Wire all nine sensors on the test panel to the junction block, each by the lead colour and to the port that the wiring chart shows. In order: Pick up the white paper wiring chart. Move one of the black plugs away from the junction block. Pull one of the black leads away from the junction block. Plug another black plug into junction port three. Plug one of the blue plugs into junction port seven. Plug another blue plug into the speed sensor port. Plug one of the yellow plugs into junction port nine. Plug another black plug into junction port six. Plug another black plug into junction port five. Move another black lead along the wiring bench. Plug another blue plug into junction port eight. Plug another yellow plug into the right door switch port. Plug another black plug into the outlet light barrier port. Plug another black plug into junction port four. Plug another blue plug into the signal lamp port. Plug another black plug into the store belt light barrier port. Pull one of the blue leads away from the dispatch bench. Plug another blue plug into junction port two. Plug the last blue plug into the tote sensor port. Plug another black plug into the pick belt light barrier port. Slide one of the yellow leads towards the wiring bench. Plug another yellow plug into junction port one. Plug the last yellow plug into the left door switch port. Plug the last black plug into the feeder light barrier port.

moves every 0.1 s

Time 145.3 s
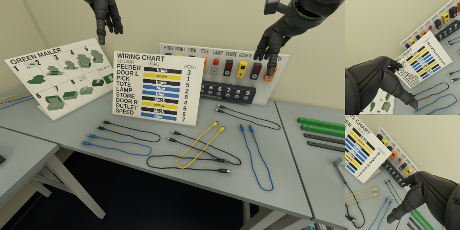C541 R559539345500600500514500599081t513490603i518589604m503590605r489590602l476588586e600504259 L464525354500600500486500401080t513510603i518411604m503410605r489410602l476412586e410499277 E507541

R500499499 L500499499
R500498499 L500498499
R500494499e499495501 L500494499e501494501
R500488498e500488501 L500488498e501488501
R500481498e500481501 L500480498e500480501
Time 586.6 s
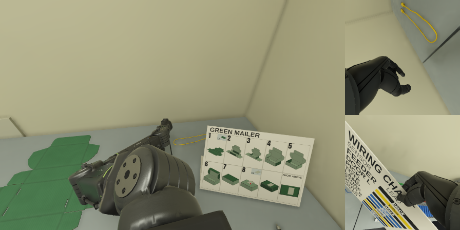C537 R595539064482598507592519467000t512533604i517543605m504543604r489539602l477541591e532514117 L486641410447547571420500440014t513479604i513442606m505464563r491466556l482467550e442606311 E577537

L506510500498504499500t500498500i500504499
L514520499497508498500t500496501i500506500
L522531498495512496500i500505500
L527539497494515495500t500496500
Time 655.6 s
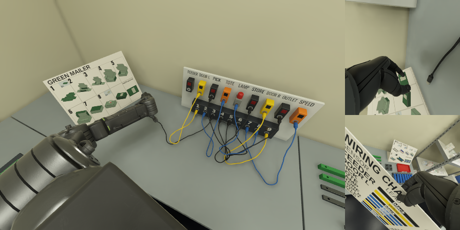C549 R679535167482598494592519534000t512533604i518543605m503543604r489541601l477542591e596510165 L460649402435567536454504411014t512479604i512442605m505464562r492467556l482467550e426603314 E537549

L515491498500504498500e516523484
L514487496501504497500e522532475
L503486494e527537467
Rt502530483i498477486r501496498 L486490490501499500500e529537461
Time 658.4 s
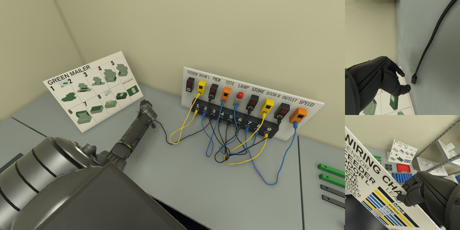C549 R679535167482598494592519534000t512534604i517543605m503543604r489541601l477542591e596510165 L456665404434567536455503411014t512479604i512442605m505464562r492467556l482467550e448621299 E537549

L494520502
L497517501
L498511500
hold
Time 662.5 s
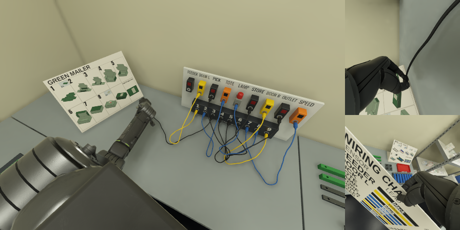C549 R679535166482598494592519534000t512534604i517543605m504543604r489542602l477542591e596510165 L455660404434567535455503411002t513472604i513451605m505463553r492466548l482466544e447621299 E537549

Lm500499499r500499499l500499499
hold
hold
L504494495500506500500
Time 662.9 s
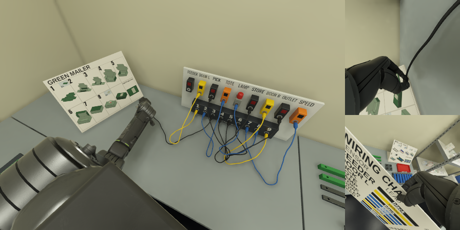C549 R679535167482598494592519534000t512534604i517543605m505543604r489542602l477542591e596510165 L455660404434567535455503411003t513472604i513451605m505462552r492465547l482465543e446621299 E537549

L510487489500512500500r499499500
L518478482500521500500
L524472476499527500500
L528468473499532500500
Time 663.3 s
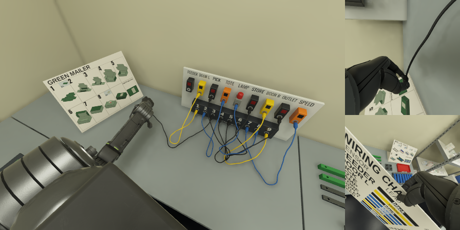C549 R679535166482598494592519534000t512534604i517543605m505543604r489542602l477542591e596510165 L462652399444566550435502424003t513472604i513451605m505462552r491465547l482465543e437620295 E537549

L529467472499534500500
L530467472498535500500
L531468472498535500500
L532469474498535500500
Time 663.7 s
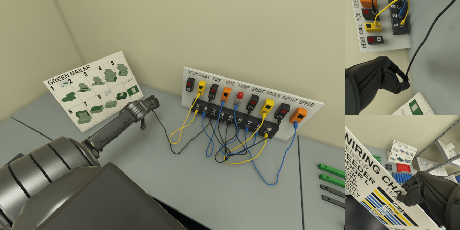C549 R679535167482598494592519534000t512534604i517543605m505543604r489542602l477542591e596510166 L474641390467567567410501456003t513472604i513451605m505462552r491464547l482465543e420611295 E537549

L534470477498535500500
L537471481498535500500
L540472485499535500500
Rt503530483 L543475491499534499500
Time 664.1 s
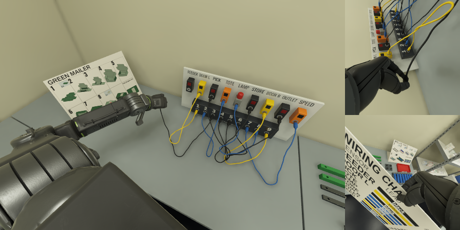C549 R679535167482598494592519534000t512534604i517543605m505543604r489542602l477542591e597510166 L488631384496567574400499495003t513472604i513451605m505462552r491464547l482465543e409594305 E537549

L545477496499534499500
L546480504499533500500e517463544
L545482511499531500500
L542486519499526499500
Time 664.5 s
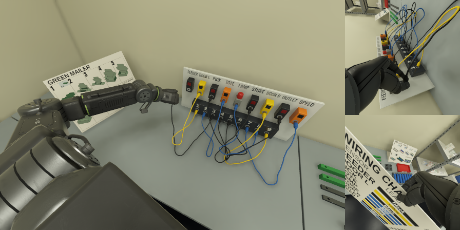C549 R679535167482598494592519534000t512534604i517543605m505543604r489542602l477542591e596510165 L505625385521568570405498531003t513472604i513451605m505462552r491464547l482465543e413581320 E537549

L538490523500520498500
L530496526500512498500
L521500525500506499500
L512501517
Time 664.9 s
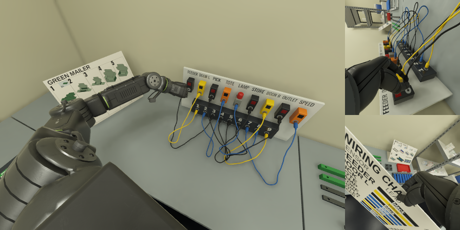C549 R679535166482598494592519534000t512534604i517543605m505543604r489542602l477542591e596510165 L515624393532568566410500544003t513472604i513451605m505462552r491464547l482465543e426588326 E537549

hold
L500500502
hold
hold
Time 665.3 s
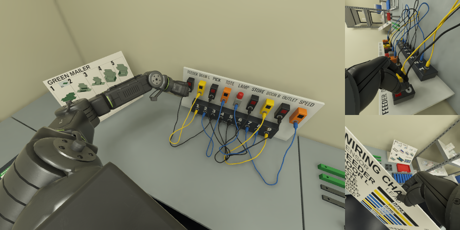C549 R679535166482598494592519534000t512534604i517543605m505543604r489542602l477542591e596510165 L516624394532568566410500544003t513472604i513451605m505462552r491464547l482465543e429589327 E537549

hold
hold
hold
L500503502
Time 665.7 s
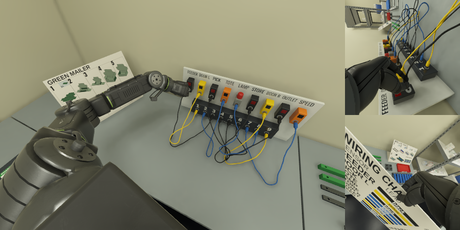C549 R679535166482598494592519534000t512534604i517543605m505543604r489542602l477542591e596510165 L516625395532568566410500544003t513472604i513451605m505462552r491464547l482465543e429589327 E537549

L502506504
L503509506
L504509507
L503507507
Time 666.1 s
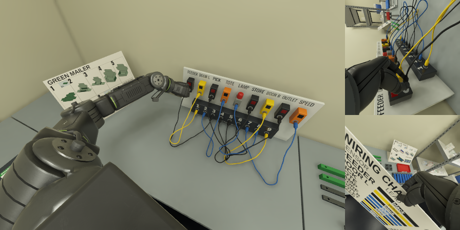C549 R679535166482598494592519534000t512534604i517543605m505543604r489542602l477542591e596510165 L518627397532568566410500544003t513472604i513451605m505462552r491464547l482465543e432591327 E537549

L503505506
L501502505
L501500505
L501499505
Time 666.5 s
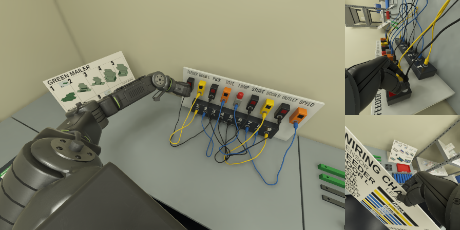C549 R679535166482598494592519534000t512534604i517543605m505543604r489542602l477542591e596510165 L519628399532568566410500544003t513472604i513451605m505462552r491464547l482465543e434592328 E537549

L501499505
L501500505
L500500505
L500499504
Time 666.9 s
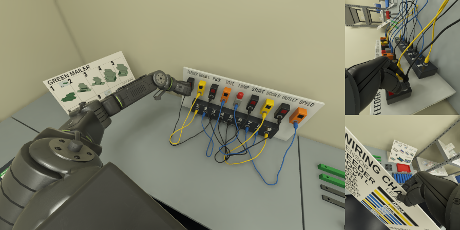C549 R679535166482598494592519534000t512534604i517543605m505543604r489542602l477542591e596510165 L519629400532568566410500544003t513472604i513451605m505462552r491464547l482465543e436592328 E537549

Lt499489496
hold
hold
Lt500485495i503515494m500500501
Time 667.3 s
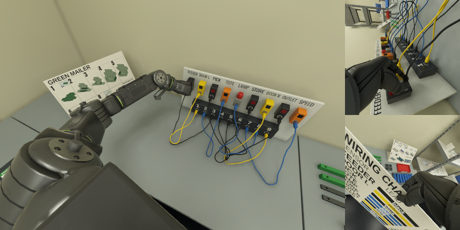C549 R679535167482598494592519534000t512534604i517543605m505543604r489542602l477542591e596510166 L520628401532568566410500544003t513472604i513451605m505462552r491464547l482465543e437592329 E537549

Rt504530483i498478487 Lt501476489i505524487
L499500504t502471485i505529483
L500501507t502470485i505529483
L500501510t503470485
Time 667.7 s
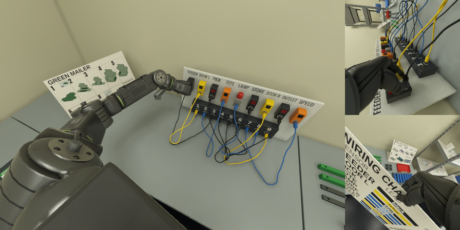C549 R679535167482598494592519534000t513533604i518543605m505543604r489542602l477542591e596510166 L520629402532568566410500544001t513471603i514452605m505462553r491464547l482465543e438592329 E537549

L501501511m500500499
L501501510
L501501509
hold
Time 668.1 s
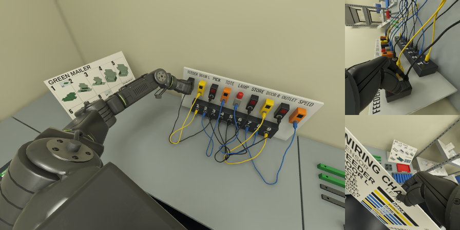C549 R679535167482598494592519534000t513533604i518543605m505543604r489542602l477542591e596510166 L520629404532568565411500545001t513471603i514452605m505462552r491464547l482465543e440593330 E537549

L499501506
hold
hold
L499500503
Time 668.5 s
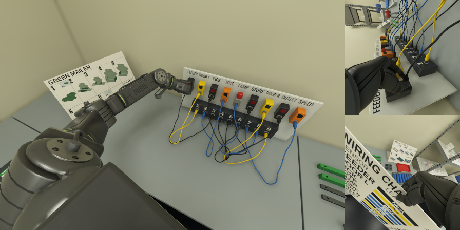C548 R679535167482598494592519534000t513533604i518543605m505543604r489542602l477542591e596510167 L520629404532568565411500545001t513471603i514452605m505462552r491464547l482465543e440592331 E537549

L499500500
L498500497
Rm499493496 L498500495
L498499495
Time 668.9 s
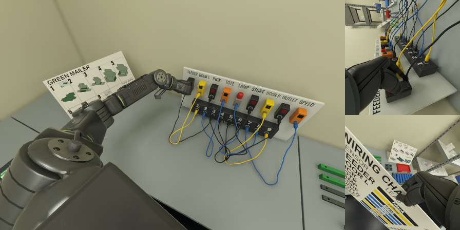C549 R679535167482598494592519534000t513533604i518543605m504543604r489542602l477542591e596510165 L520629402532568566410500544002t512471604i514452605m506462552r491464547l482465543e438592329 E537549

hold
Rm501495497
hold
hold
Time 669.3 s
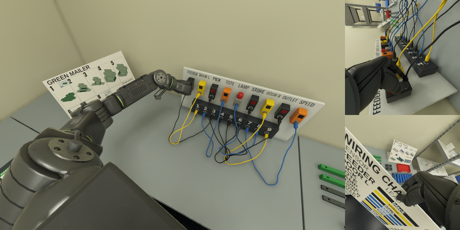C549 R679535166482598494592519534000t513533604i518543605m504543604r489542602l477542591e596510165 L520628401532568566410500544002t511471603i514452605m506462552r491464547l482465543e437592328 E537549

hold
L499499500t503484494i503516493
L501499502t501500500i500501500
L501499502t500501500i500499500
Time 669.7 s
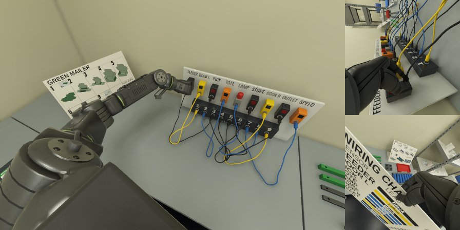C549 R679535166482598494592519534000t513533604i518543605m504543604r489542602l477542591e596510165 L520628402532568566410500544004t512473604i514451605m506462552r491464547l482465543e438592329 E537549

Lt499501500i499498500
Lt499501499i499498499
Lt499502500i499498500
Lt500505500i499494500m500501504r500500501l500500501
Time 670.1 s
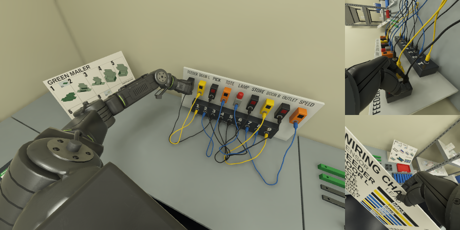C549 R679535166482598494592519534000t513533604i518543605m504543604r489542602l477542591e596510165 L521629402532568566410500544007t512475604i513448605m506462552r491464547l482465543e439592329 E537549

L498498499t500505501r500501505l500501504
L496491496t501503500i500495500m500501506
L493484491t501501500m500500504r500501503l500501502
L488479487501500502500t501500500m500499503r500500502l500500501
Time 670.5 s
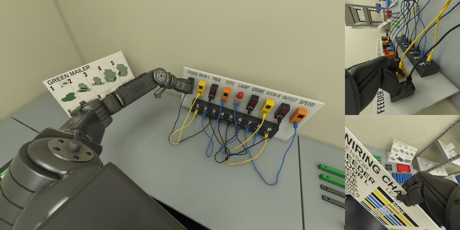C549 R679535166482598494592519534000t513533604i518543605m504543604r489542602l477542591e596510165 L520625401532568566410499544013t512479604i513443605m506463559r491466552l481466547e437591329 E537549

L482479482502499506500m500500502l501500501
L472483474505498513500m500500502r500500502
L462488467507497519500l500500501
L454491462507496521500m500500502r500500502l500500501
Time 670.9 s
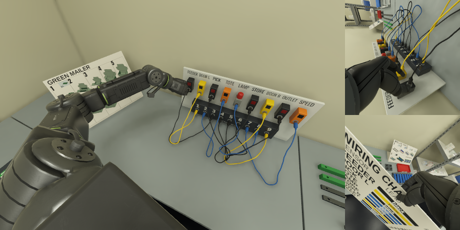C549 R679535166482598494592519534000t513533604i518543605m504543604r489542602l477542591e596510165 L510620392520568571411483541014t513479604i513442605m506463561r491466554l482466548e425584327 E537549

L450492460506496520500l500500501
L448492460504495516500
L447493460502495511500l500500501
L447493460499495506500r500501501
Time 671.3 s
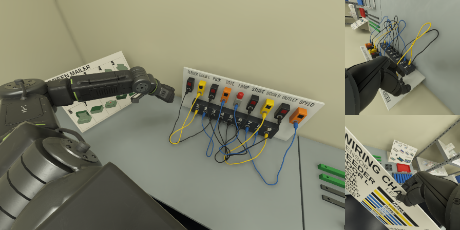C549 R679535166482598494592519534000t513533604i518543605m504543604r489542602l477542591e596510165 L495617381505566575413466535014t513479604i513442605m506463562r491466555l482467549e409567322 E537549

L447492459497495500500e472408476
L446492459494496494500
L445492459492496488500
L444492460490495483500
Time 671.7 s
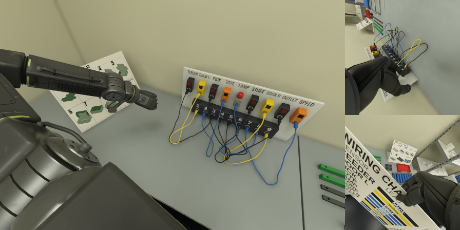C549 R679535167482598494592519534000t513533604i518543605m504543604r489542602l477542591e596510166 L475615366505570572409474532014t513479604i513442605m506463562r491467556l481467549e401536313 E537549

L446492463490495479500l501501500
L454493470491496480500
L464495478493497483500
L478497487
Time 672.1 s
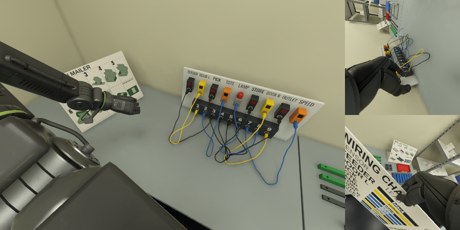C549 R679535167482598494592519534000t513533604i518543605m504543604r489542602l477542591e597510166 L461612356518574565404497529014t513479604i513442605m506463562r491467556l482467550e405516306 E537549

L488499494498499495500
hold
hold
hold
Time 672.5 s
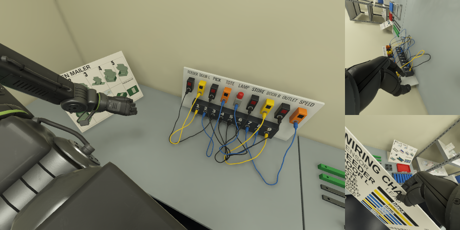C549 R679535167482598494592519534000t513533604i518543605m504543604r489542602l477542591e597510166 L459612355519574565404500529014t513479604i513442605m506463562r491467556l482467550e406515305 E537549

hold
E493501
E472502
E440505
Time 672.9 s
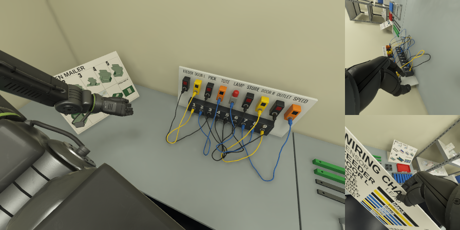C549 R683535177482598493590519539000t513533604i518543605m504543604r489542602l477542591e600510171 L452612352515574566403500523014t513479604i513442605m506463562r491467556l482467550e402515300 E534549

E406508
E377511
E359513
E353514
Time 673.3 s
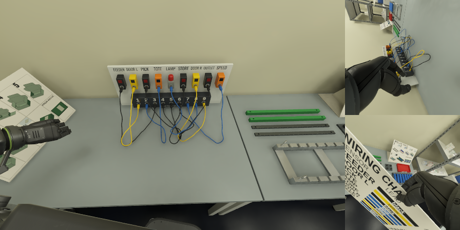C552 R686534273488598485559519578000t513533604i518543605m504543604r489542602l477542591e616509228 L399611314482574565404500473014t513479604i513442605m506463562r491467556l482467550e381514244 E505552

E362513
E383511
E414508
hold
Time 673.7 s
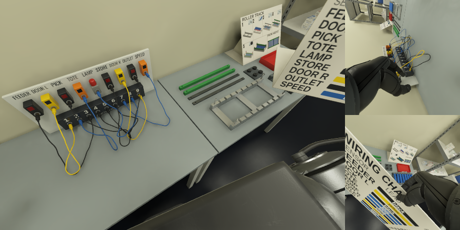C554 R645533356496598481516519597000t513533604i518543605m504543604r489542602l477542591e604508283 L372610259454574549427500431014t513479604i513442605m506463562r491467556l482467550e389513187 E477554

hold
hold
hold
hold
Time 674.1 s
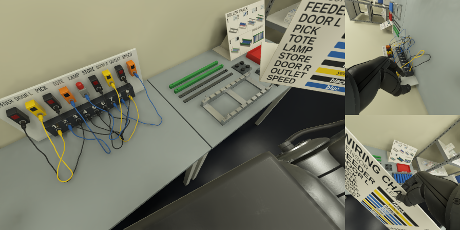C554 R639533362497598481512519597000t513533604i518543605m504543604r489542602l477542591e602508288 L371610253451574546431500428014t513479604i513442605m506463562r491467556l482467550e391513182 E474554

hold
hold
R497499498500503500500
R494501497500507500500
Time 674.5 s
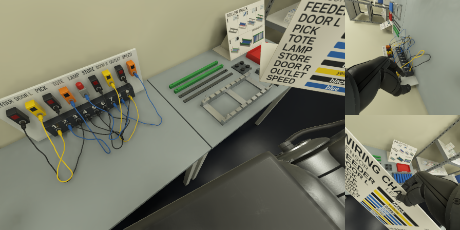C554 R638533362497598481513519597000t513533604i518543605m504543604r489542602l477542591e602508288 L371610253451574546431500428014t513479604i513442605m506463562r491467556l482467550e391513182 E474554

R490504496499512500500
R486505494499515500500
R480507493498518500500
R472508493498519500500
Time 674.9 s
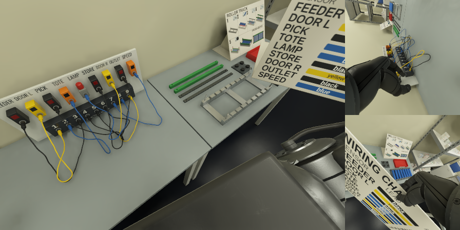C554 R633536361493598480530521593000t513533604i518543605m504543604r489542602l477542591e601504282 L371610253451574546431500428014t513479604i513442605m506463562r491467556l482467550e391513182 E474554

R460509492498517500500
R449509491498514500500e489479477 L499500499
R441508491e493486478
R438507491499504501500e498493483
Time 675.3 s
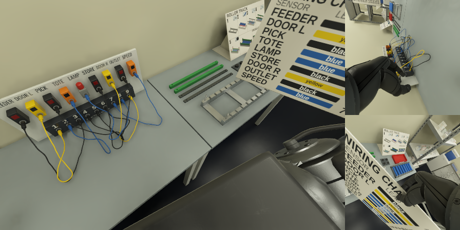C554 R616539359491597479544522587000t513533604i518543605m504543604r489542602l477542591e598497275 L371610253451574546431500428014t513479604i513442605m506463562r491467556l482467550e391513182 E474554

R438506491498500501500e499496487
R439505491498498502500e501499492
R439505490498495502500e502500495
R439504489498494502500
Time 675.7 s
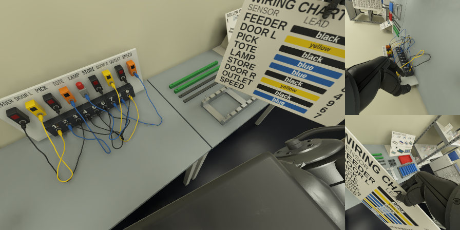C554 R595542357490597477542525587000t513533604i518543605m504543604r489542602l477542591e598496271 L371610253451574546431500428014t513479604i513442605m506463562r491467556l482467550e391513182 E474554

R439505488497493502500t502530483m500494497
R439505487497492502500e498499504
R439506486497491502500e499501506
R440507484496491502500e497499508
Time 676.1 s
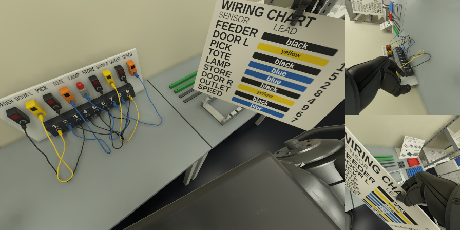C554 R575544353492596474534528590000t513533604i518543605m503543604r489542602l477542591e597495271 L371610253451574546431500428014t513479604i513442605m506463562r491467556l482467550e391513182 E474554

R441508482496491503500e491494508
R442509480495492503500e493497511
R443510478495492503500e496501514
R445512476494493503500
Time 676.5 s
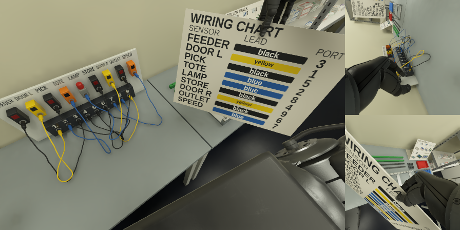C554 R555548346492594468525533591000t513533604i518543605m503543604r489542602l477542591e594493275 L371610253451574546431500428014t513479604i513442605m506463562r491467556l482467550e391513182 E474554

R447514473493494503500
R450515471492495503500e491497515
R458514473493496503500e495502516
R468511478494497503500e498503514
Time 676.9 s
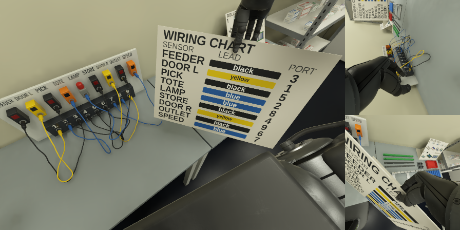C554 R538553337492591460519540589000t513533604i518543605m503543604r489542602l477542591e591492279 L371610253451574546431500428014t513479604i513442605m506463562r491467556l482467550e391513182 E474554

R482506486
R492502493
hold
hold
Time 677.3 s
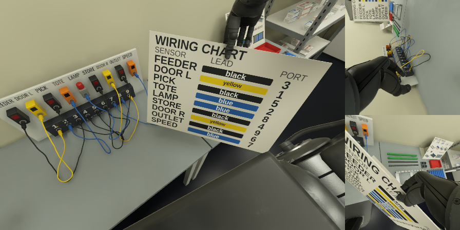C554 R535555335491590458518543589000t513533604i518543605m503543604r489542602l477542591e591492282 L371610253451574546431500428014t513479604i513442605m506463562r491467556l482467550e391513182 E474554

hold
hold
hold
R502499499
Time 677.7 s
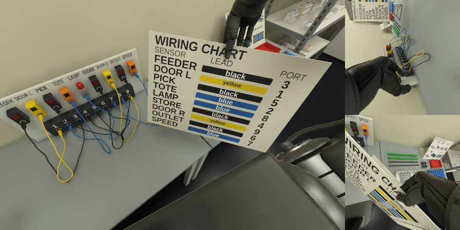C554 R535555335491590458518543589000t513533604i518543605m503543604r489542602l477542591e591493282 L371611253451574546431500428014t513479604i513442605m506463562r491467556l482467550e391513182 E474554

hold
hold
hold
hold
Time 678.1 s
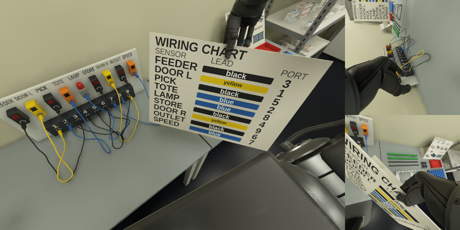C554 R535555335491590458518543589000t513533604i518543605m503543604r489542602l477542591e591493282 L371610253451574547431500428014t513479604i513442605m506463562r491467556l482467550e391513182 E474554

B501501503
B503505511
B506510522
B509515534
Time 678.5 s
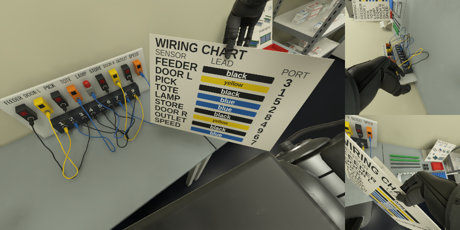C554 R535555335491590458518543589000t513533604i518543605m503543604r490541602l477542591e591493281 L371610253451574546431500428014t513479604i513442605m506463562r491467556l482467550e390513184 E474554

L497501499500500499500 B513520546
B515525556
B517529564
B518531571
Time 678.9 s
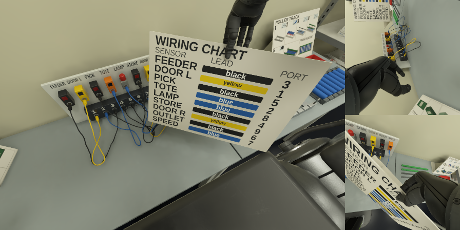C555 R535555335491590458518543588000t513533604i518543605m503543604r490541602l477542591e590493281 L371610253452574546431500428014t513479604i513442605m506463562r491467556l482467550e391513182 E474554

R500498497 B520533576
B520535579
B520536580
B520536579
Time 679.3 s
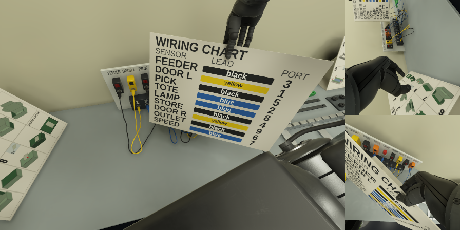C555 R535555335491590458518543589000t513533604i518543605m503543604r490541602l477542591e591493281 L371610252452574546431500428014t513479604i513442605m506463562r491467556l482467550e391513182 E474554

B520534576
B519531571
B517528564
B514525555
